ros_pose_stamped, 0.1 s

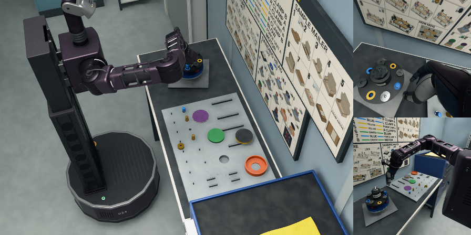R 489 1 180, -17 38 -91, 88 -35 -32, 15, tips 13 20 104, 12 59 105, 5 36 62, -9 34 56, -18 33 50. Base. Camera 131 -1399 1577, 12 61 -78, 96 -28 -7
pose: {position: {x: 0.4890, y: 0.0012, z: 0.1802}, orientation: {x: -0.821, y: -0.529, z: -0.032, w: 0.213}}
gripper: {position: 0.0153}
thumb: {thumb_x: 0.0128, thumb_y: 0.0199, thumb_z: 0.1042}
index: {index_x: 0.0123, index_y: 0.0592, index_z: 0.1053}
middle: {middle_x: 0.0051, middle_y: 0.0363, middle_z: 0.0622}
ring: {ring_x: -0.0086, ring_y: 0.0338, ring_z: 0.0555}
little: {little_x: -0.0182, little_y: 0.0329, little_z: 0.0499}
base: {forward: 0.0000, left: 0.0000, turn_left: 0.000}

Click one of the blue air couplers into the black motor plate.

pose: {position: {x: 0.4881, y: 0.0020, z: 0.1810}, orientation: {x: -0.825, y: -0.546, z: -0.015, w: 0.144}}
gripper: {position: 0.0155}
thumb: {thumb_x: 0.0129, thumb_y: 0.0198, thumb_z: 0.1042}
index: {index_x: 0.0126, index_y: 0.0597, index_z: 0.1054}
middle: {middle_x: 0.0048, middle_y: 0.0363, middle_z: 0.0623}
little: {little_x: -0.0181, little_y: 0.0332, little_z: 0.0494}
base: {forward: 0.0000, left: 0.0002, turn_left: 0.001}
